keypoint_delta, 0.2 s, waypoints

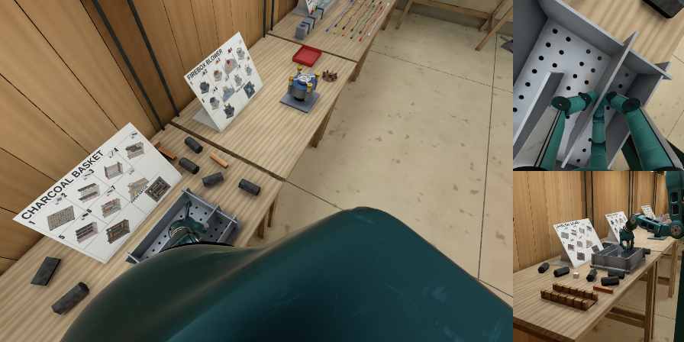R -192 764 211, 15 94 30, 86 3 -51, 0, tips 0 -11 153, 5 3 151, -6 3 150. Base. Camera 850, 0 86 52, 100 0 0

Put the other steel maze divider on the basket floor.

R501503500479499511518501489t500525485i474485478m524486480 B500500500
